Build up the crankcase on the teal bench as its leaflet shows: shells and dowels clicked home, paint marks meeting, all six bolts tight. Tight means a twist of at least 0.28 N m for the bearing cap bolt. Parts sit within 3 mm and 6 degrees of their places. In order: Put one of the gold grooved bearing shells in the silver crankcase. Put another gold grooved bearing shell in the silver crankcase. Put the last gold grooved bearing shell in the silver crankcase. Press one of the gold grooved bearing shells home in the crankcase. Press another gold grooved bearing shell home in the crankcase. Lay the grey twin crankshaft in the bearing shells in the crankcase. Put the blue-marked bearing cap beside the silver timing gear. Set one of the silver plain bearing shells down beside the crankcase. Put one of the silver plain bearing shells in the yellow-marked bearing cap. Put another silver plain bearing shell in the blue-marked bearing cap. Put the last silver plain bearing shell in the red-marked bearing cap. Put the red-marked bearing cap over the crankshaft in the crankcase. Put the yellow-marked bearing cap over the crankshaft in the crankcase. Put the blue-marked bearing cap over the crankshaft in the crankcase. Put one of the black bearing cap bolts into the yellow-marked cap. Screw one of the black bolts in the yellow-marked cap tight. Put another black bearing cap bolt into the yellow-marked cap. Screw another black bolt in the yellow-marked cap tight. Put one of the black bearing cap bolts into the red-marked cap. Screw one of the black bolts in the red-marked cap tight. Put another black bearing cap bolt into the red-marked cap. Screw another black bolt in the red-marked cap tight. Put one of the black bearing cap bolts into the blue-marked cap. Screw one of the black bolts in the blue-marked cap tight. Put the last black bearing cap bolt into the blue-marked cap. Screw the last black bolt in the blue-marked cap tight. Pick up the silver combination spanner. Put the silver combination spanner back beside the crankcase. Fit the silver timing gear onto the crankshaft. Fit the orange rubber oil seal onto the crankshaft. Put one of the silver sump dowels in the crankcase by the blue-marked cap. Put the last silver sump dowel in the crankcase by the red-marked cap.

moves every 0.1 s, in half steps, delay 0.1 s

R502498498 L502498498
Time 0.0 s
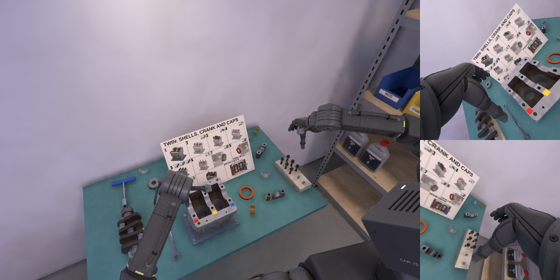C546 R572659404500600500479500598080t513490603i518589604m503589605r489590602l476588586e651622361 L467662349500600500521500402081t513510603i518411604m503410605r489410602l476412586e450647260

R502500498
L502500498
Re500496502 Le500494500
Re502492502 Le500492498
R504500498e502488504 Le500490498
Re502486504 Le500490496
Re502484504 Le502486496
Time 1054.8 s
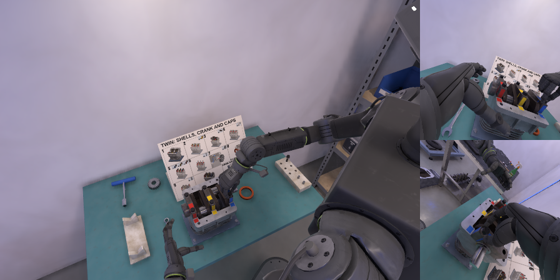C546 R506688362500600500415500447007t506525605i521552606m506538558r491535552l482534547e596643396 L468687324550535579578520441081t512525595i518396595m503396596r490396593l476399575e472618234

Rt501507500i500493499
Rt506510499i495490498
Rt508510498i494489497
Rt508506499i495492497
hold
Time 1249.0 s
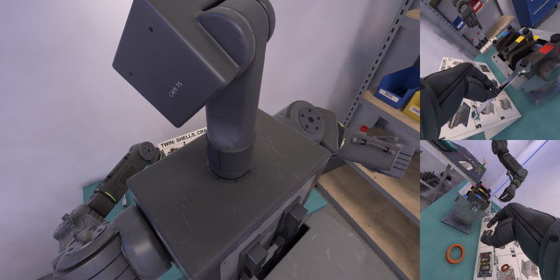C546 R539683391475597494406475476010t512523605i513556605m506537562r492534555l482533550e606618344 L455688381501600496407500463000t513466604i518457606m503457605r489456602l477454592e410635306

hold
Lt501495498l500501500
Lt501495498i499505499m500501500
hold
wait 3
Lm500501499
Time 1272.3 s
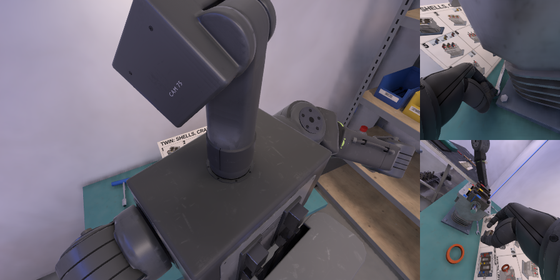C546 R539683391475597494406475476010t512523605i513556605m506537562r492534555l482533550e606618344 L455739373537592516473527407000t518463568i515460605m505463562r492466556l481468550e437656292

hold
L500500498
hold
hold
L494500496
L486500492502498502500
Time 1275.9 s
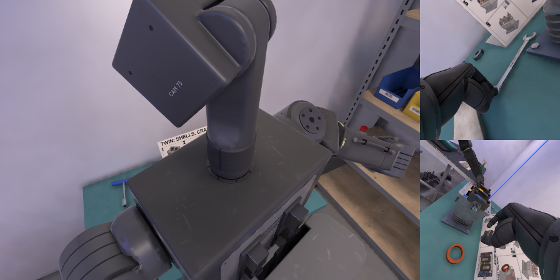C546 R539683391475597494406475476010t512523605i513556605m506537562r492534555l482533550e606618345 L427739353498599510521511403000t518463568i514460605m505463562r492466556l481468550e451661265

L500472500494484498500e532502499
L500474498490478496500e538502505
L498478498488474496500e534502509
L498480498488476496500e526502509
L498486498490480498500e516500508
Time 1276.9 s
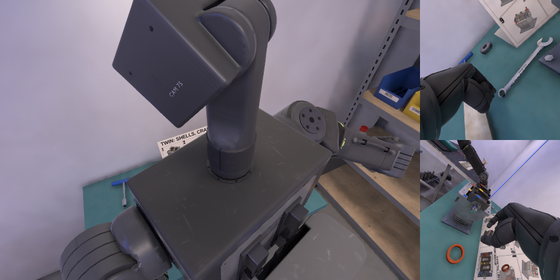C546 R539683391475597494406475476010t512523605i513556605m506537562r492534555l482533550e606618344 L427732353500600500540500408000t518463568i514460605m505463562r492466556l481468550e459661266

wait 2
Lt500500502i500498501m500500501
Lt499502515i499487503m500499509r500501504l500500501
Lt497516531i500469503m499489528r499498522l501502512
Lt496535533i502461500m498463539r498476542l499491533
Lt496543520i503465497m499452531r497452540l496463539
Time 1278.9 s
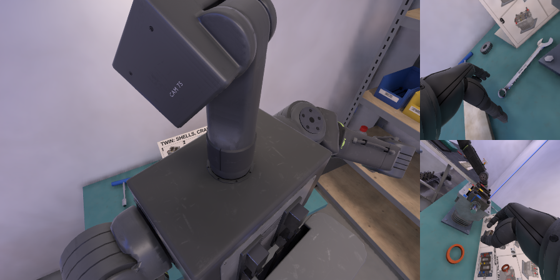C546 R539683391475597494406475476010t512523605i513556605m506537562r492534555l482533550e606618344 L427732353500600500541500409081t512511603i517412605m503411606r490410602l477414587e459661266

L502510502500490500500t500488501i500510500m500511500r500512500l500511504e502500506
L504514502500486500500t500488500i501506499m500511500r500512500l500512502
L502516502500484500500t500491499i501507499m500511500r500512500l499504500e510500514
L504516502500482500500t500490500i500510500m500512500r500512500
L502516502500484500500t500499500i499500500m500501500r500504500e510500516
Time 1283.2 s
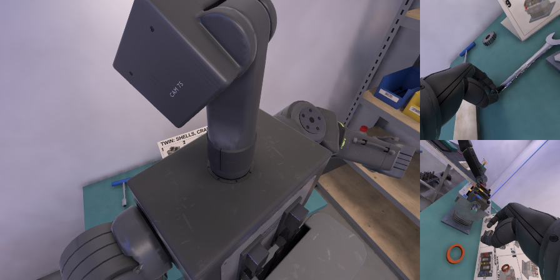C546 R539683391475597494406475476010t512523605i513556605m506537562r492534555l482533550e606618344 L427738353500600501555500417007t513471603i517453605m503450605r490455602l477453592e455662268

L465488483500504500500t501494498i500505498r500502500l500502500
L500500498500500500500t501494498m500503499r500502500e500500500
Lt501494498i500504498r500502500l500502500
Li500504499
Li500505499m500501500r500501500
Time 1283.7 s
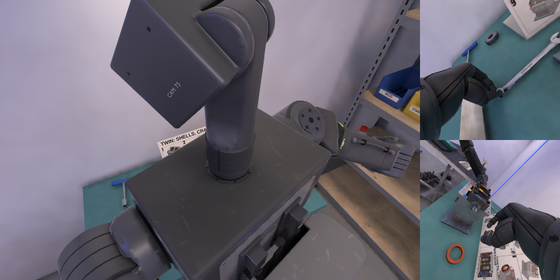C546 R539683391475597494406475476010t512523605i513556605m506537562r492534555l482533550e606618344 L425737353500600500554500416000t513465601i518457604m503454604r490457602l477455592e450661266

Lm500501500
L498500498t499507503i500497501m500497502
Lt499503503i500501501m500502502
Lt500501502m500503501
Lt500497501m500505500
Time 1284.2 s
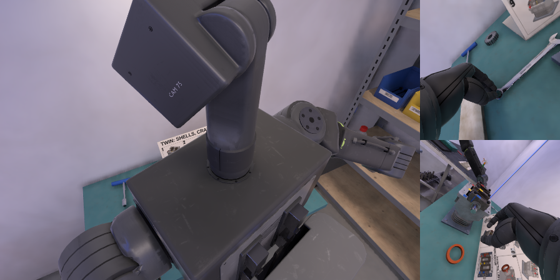C546 R539683391475597494406475476010t512523605i513556605m506537562r492534555l482533550e606618344 L425737353500600500554500416001t512469604i518456606m503454606r490458602l477456592e450661266

Lt500496500
Lt500496500
Lt501494498i499504498m500502499
Lt501489496i499507497m500503498
L500496496t502485494i499509496m500504498
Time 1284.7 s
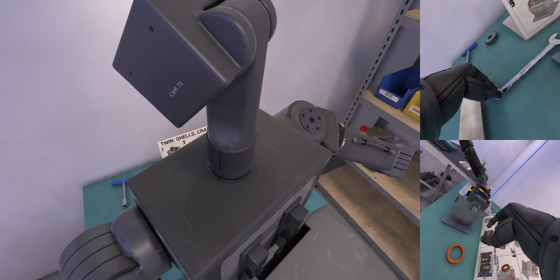C546 R539683391475597494406475476010t512523605i513556605m506537562r492534555l482533550e606618344 L425737353500600500554500416000t512465604i518458605m503458605r490458602l477456592e450661266

L500490494500502500500
L502488492500504498500e484498484
Lt502488495
hold
hold
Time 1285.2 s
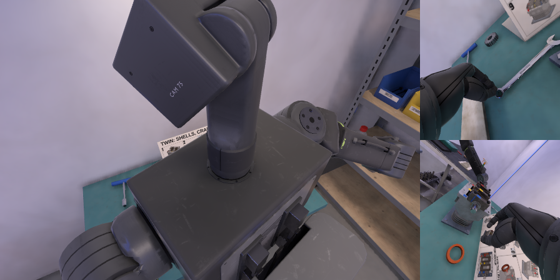C546 R539683391475597494406475476010t512523605i513556605m506537562r492534555l482533550e606618344 L425736352500600500553500415000t512463603i518458605m503459605r490458602l477456592e449661265

hold
Lt502490496i499506498
Lt501502501i499493502m501507493r500503497l501501499
Lt500522504i498474503m502511478r502512485l505507494
Lt499534503i496462500m503507466r503513468l508514479
Lt498536500i496466498m501499467r501505463l506511466
Lt500527497i496479496r500496472l501504469
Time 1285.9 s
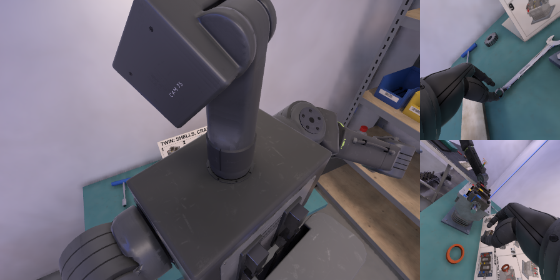C546 R539683391475597494406475476010t512523605i513556605m506537562r492534555l482533550e606618344 L425736352501600500553500415016t512481607i517434609m505469583r492470585l482465584e448661264

Lt501518496i498489497r499495487l499497480
Lm500498497r500498495l499497492
hold
Ll500500499
hold
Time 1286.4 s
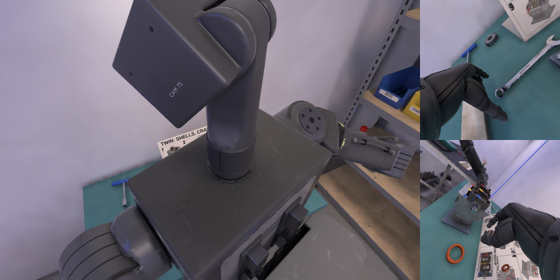C546 R539683391475597494406475476010t512523605i513556605m506537562r492534555l482533550e606618344 L425736352501600500553500415059t512510603i513412604m505463562r492467556l482467551e448661264

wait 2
Lt500493502i499502501
Lt500490499i499507500
Lt500487494i500512494
Lt500488488i500512489
Lt500490488i500511487
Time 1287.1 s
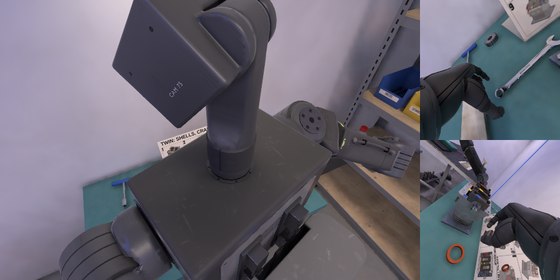C546 R539683391475597494406475476010t512523605i513556605m506537562r492534555l482533550e606618344 L425736352501600500553500415041t513498601i513424602m505463562r492467556l482468550e448661264

Lt501489492i501510492
Lt500497498i500500501
Lt500496499i500502499m500500498r500500498l500500498
Lt500496499i500504499m500501500r499500500l500500499
Lt500499499i500503497r500500499
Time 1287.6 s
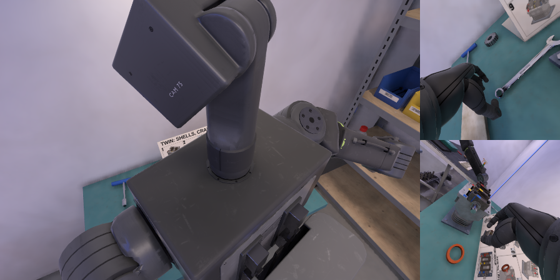C546 R539683391475597494406475476010t512523605i513556605m506537562r492534555l482533550e606618344 L425736352501600500553500415026t513487591i513433593m505463561r492467555l482468549e448661264

Lt501496499i501505498m500500498r500499498l500499498
Lt500499500i500502500m500500501r500500501l500500501
Li500502500m500500501r500500501l500500501
Lt500502500i500500501
Lt500501500i500501500
Lt501500500i500499500
Lt500499500
Li500499500
hold
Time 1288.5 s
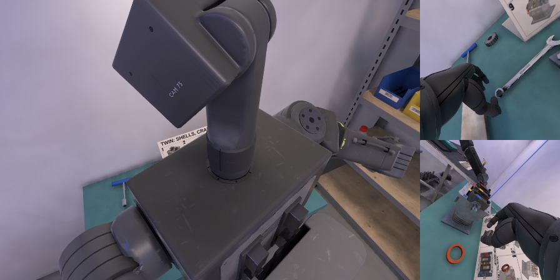C546 R539683391475597494406475476010t512523605i513556605m506537562r492534555l482533550e606618344 L425736352501600500553500415021t513484591i514437591m505464562r492466555l482467550e448661264

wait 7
L500504500
L502510500
L502512500
L502514498500500502500
L500514498
L500514498
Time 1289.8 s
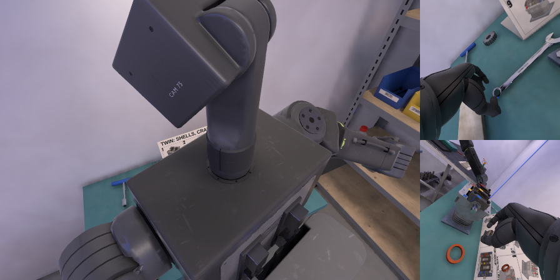C546 R539683391475597494406475476010t512523605i513556605m506537562r492534555l482533550e606618344 L426737352500600500553500415021t513484591i514437591m505464562r492466555l482467550e449661266

L498516498
L498514498
L498514498
L498514498
L498514498
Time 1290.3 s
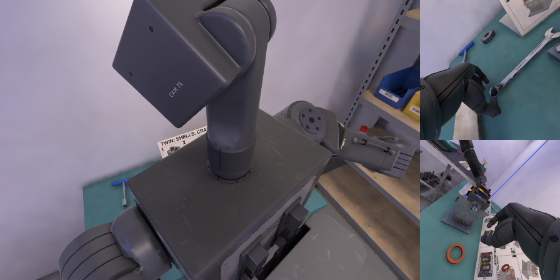C546 R539683391475597494406475476010t512523605i513556605m506537562r492534555l482533550e606618344 L426741352500600500553500415021t513484591i514437591m505464562r492466555l482467550e450661267

L500512498
L500510498
L500508498
L500506498
L500506498
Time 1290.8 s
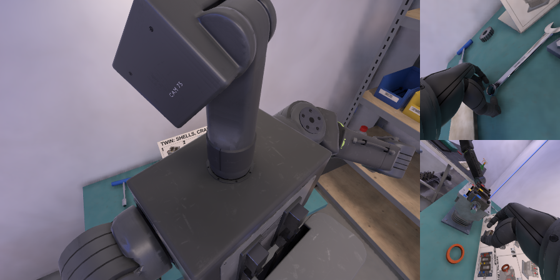C546 R539683391475597494406475476010t512523605i513556605m506537562r492534555l482533550e606618344 L426743352500600500553500415021t513484591i514437591m505464562r492466555l482467550e450661269

L500506498
L498506498
L498506498
hold
L500500498
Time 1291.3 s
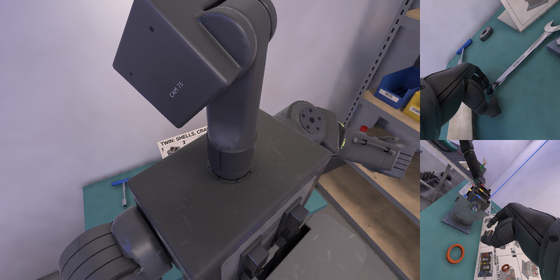C546 R539683391475597494406475476010t512523605i513556605m506537562r492534555l482533550e606618344 L426744352500600500553500415021t513484590i514438591m505464562r492466555l482467550e450661270

Li500500501
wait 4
L498500498i499500501
hold
L498502498
hold
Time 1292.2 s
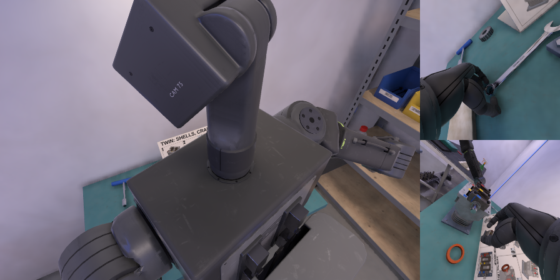C546 R539683391475597494406475476010t512523605i513556605m506537562r492534555l482533550e606618344 L426744352500600500553500415020t513484590i514438591m505464562r492466555l482467550e450661269

hold
Li499499501
hold
hold
Lt501495500i501505500
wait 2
L500500498t500498500i500505500
Lt500498500
L500500498t500498500i500504501
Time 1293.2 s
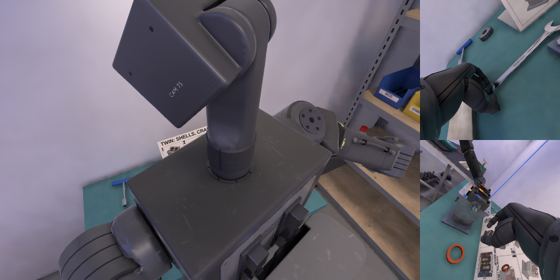C546 R539683391475597494406475476010t512523605i513556605m506537562r492534555l482533550e606618344 L426744352500600500553500415013t514479590i514443591m505464562r492466555l482467550e450661269

Li500499500
L500502498t500499499i500502499
Lt501497498i501504498m500500498r500500498l501500498
Lm500500497
Lt501496499i501505499r500500497
Lt500496499m500500497l501500498
Lr500500498
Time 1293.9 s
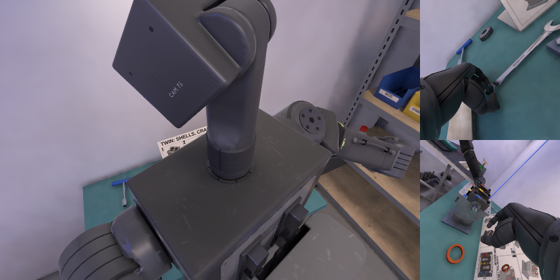C546 R539683391475597494406475476010t512523605i513556605m506537562r492534555l482533550e606618344 L426744352500600500553500415010t515477590i515446591m505464560r492466554l483467548e450661269

Lm500500497r500500498l500500498
Lr500500498l500500498
hold
Lm500500498r500500498l500500498
L498498498
L498494498
L498488498i500505498m500499498r500499499l500499499
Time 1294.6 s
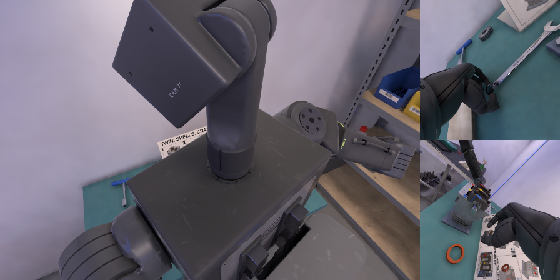C546 R539683391475597494406475476010t512523605i513556605m506537562r492534555l482533550e606618344 L426744352500600500553500415009t514477590i515446591m505464555r492467549l482467544e450661269

L500482498
L500482498
L498482498
L490488494i501506498r499499499l500499500
L480492491
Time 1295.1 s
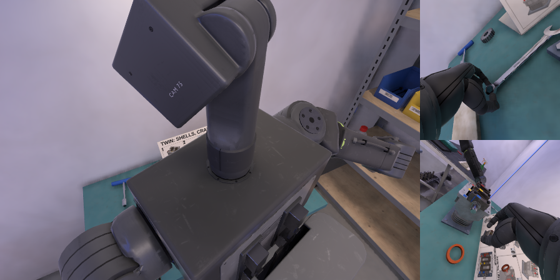C546 R539683391475597494406475476010t512523605i513556605m506537562r492534555l482533550e606618344 L426741352500600500553500415010t514477590i515446591m505463553r492466548l482466543e450661267

L472496487502502500500
L470498485
L470498485
L470498485500502498500
L470498485
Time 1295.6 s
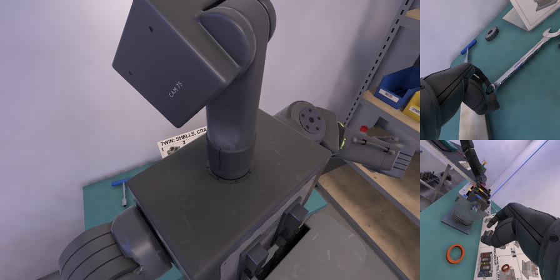C546 R539683391475597494406475476010t512523605i513556605m506537562r492534555l482533550e606618344 L421740350500600501552501415010t514477590i515446592m505463553r491465547l482465543e446661265

L470500485500502500500
L470500485500502500500
L470500485500502500500
L470500485
L471500483500502500500
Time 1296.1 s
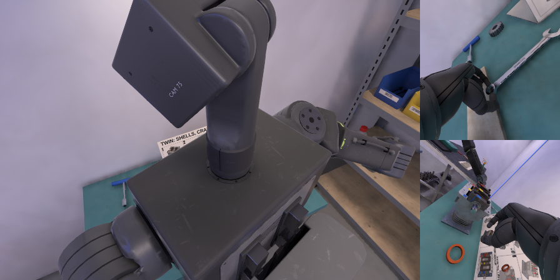C546 R539683391475597494406475476010t512523605i513556605m506537562r492534555l482533550e606618344 L415740347500600500551500414010t514477590i515446592m505463553r491465547l482465543e441660263

L469500483
L469500483500502500500
L469500483500502500500
L472498485
L474500487500502500500
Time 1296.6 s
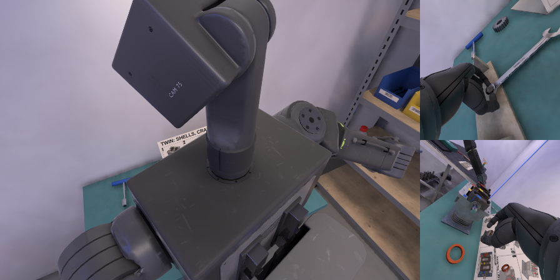C546 R539683391475597494406475476010t512523605i513556605m506537562r492534555l482533550e606618344 L409740344500600500550500413010t514477590i515446592m505463553r491465547l482465543e436658261

L478500489
L484504490
L490504494
L496504498
hold
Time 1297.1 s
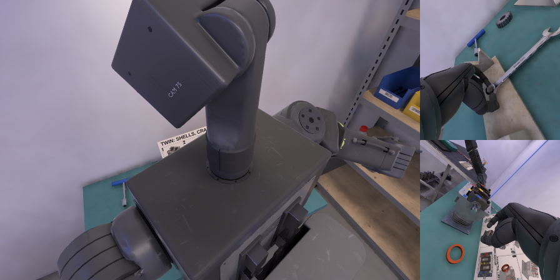C546 R539683391475597494406475476010t512523605i513556605m506537562r492534555l482533550e606618344 L404741342500600500549500413010t514477590i515446592m505463553r491465547l482465543e432657261

hold
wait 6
L500502498
hold
hold
hold
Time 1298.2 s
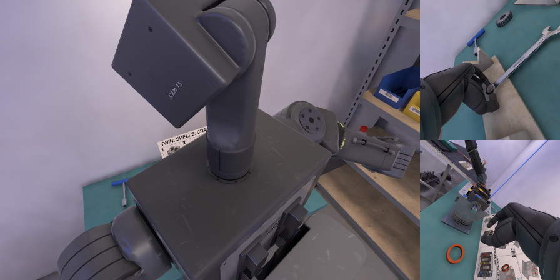C546 R539683391475597494406475476010t512523605i513556605m506537562r492534555l482533550e606618344 L404741342500600500549500413010t514477590i515446592m505463553r491465547l482465543e432657261

Lt500498499i501504498r500499499
Lt500499500i500502500r500499500
Lt500501500i500499500r500501500
Lt500502500i500499500r500501500
Lt500502500i500498500
Lt500503500i500498500
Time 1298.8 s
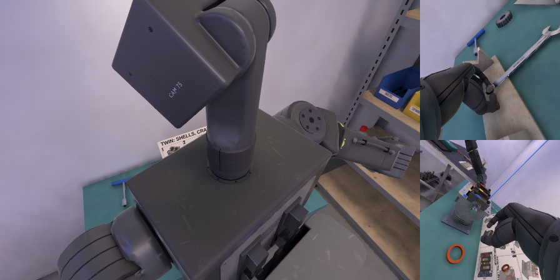C546 R539683391475597494406475476010t512523605i513556605m506537562r492534555l482533550e606618344 L404741342500600500549500413012t514478591i515445592m505463553r491465547l482465543e432657261

Lt499506500i499493500m500500501r500500501l500500501
Lt499505500i499492500m500501505r500500503l500501503
Li498492500m500501506r500501503
Li499494500m500501506r500501505l501501504
Lm500500505
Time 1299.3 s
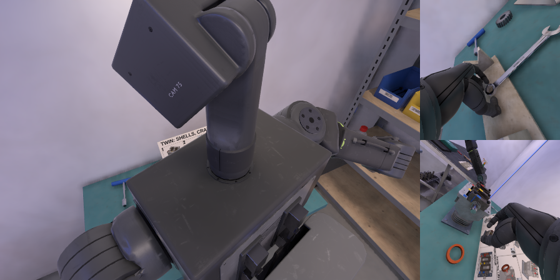C546 R539683391475597494406475476010t512523605i513556605m506537562r492534555l482533550e606618344 L404741342500600500549500413021t514484591i514437591m505464557r492466550l482466545e432657261

Li500499500r500500503l500501503
Lr500500502l500501502
Li500501500
Lr500500501
Li500502501
Li500502501
Li500503501
L500500498
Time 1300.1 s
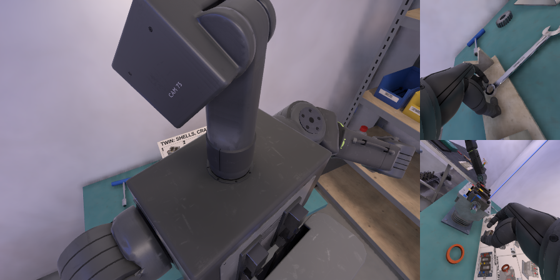C546 R539683391475597494406475476010t512523605i513556605m506537562r492534555l482533550e606618344 L404741342500600500549500413022t513485591i513436592m505464562r492466555l482468550e432657261

L500490498i500502500
L500480500
L510468508
L522466515
L537472525502498500500i500499500
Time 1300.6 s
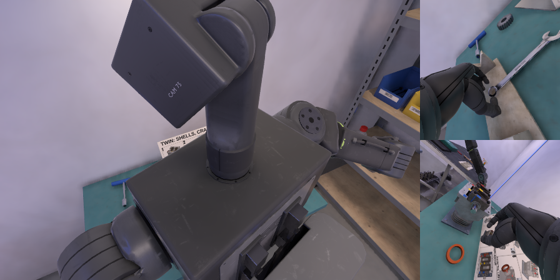C546 R539683391475597494406475476010t512523605i513556605m506537562r492534555l482533550e606618344 L405739342500600500549500413021t513484591i514438592m505464562r492466555l482468550e432657260

L549484533502496500500
L555490538500496500500
L555494538500496500500
L551496535500496500500
L545496529500496500500
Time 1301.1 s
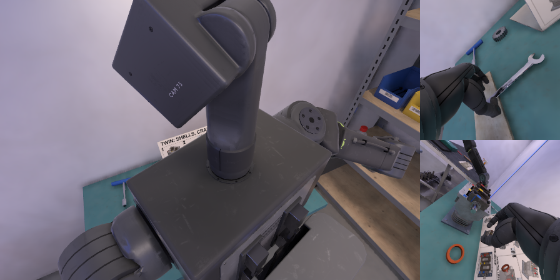C546 R539683391475597494406475476010t512523605i513556605m506537562r492534555l482533550e606618344 L414735349500600501551500414021t513484591i514437592m505464562r492466555l482468550e439659262

L535498523e523506519
L524498515500498500500
L514500510
hold
hold
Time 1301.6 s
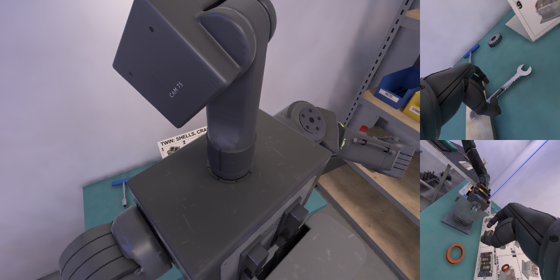C546 R539683391475597494406475476010t512523605i513556605m506537562r492534555l482533550e606618344 L421735354500600500553500415021t513484591i514437592m505464562r492466555l482468550e445661266

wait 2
Lt500500501i500499501m500500501
Lt501504507i500494508m499499510r500501504l500500501
Lt501513512i501484512m499490527r499499521l501503510
Lt500521511i503480510m498466539r498478542l499491533
Lt501521506i504485505m499450531r498448541l495464539
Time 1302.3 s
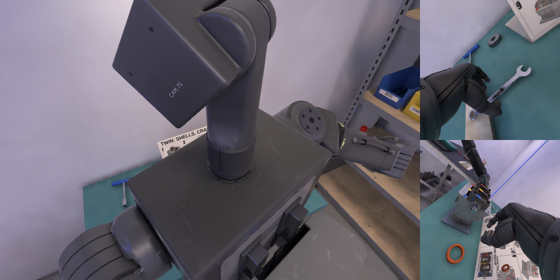C546 R539683391475597494406475476010t512523605i513556605m506537562r492534555l482533550e606618344 L421735354500600500553500415031t514489598i513429600m504463575r491468562l482469553e445661267

Lt499513501i502493501m499457514r499449524l493444523
Li502496499m500479501r500470505l494457505
Lt498502499m500492499r500487498l499480496
Lm500497500r500493499l501493497
Ll501496497
